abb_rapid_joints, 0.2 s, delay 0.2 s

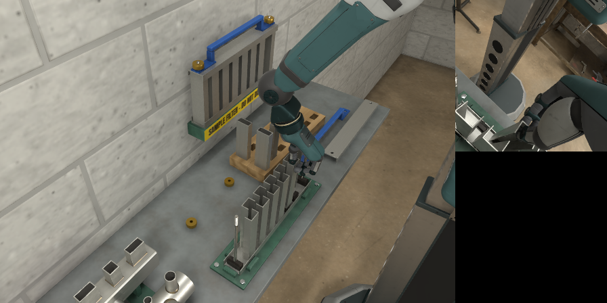R joints 75 40 105 60 -169, 142 -403 179, -6 -22 -97, -9 97 -22, 0, tips 15 36 125, 21 48 121, 6 48 119. Torso joints 803. Base. Camera 793 -151 844, -60 -43 -67, -58 81 0
MoveAbsJ [75.5,39.8,105.0,60.1,-168.7], vmax, fine, tool0;
g_MoveTo 0.0;
Set_thumb [14.8,36.1,124.9];
Set_index [20.8,47.7,120.7];
Set_middle [5.6,47.5,118.6];
Set_torso [802.8];
Set_base [0.0,0.0,0.0];

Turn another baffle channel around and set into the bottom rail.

MoveAbsJ [75.5,40.9,104.9,59.0,-168.7], vmax, fine, tool0;
g_MoveTo 0.2;
Set_thumb [14.8,54.2,118.2];
Set_index [20.3,42.9,118.4];
Set_middle [4.9,42.1,114.7];
Set_base [0.2,0.0,0.0];
